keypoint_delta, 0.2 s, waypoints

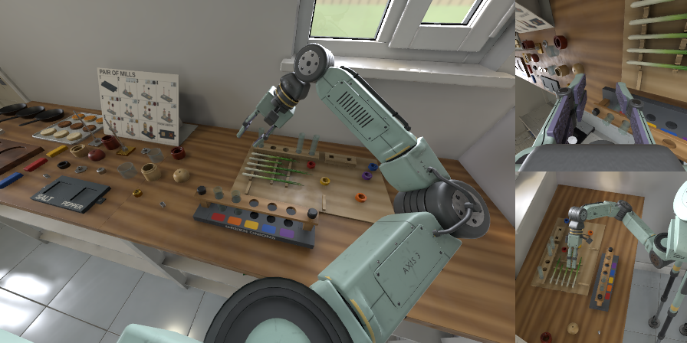R -21 303 455, -58 81 13, 77 59 -25, 44. Base. Camera 500, 0 71 71, 100 0 0

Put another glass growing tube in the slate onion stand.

R494499536517523478531509514 B500500500
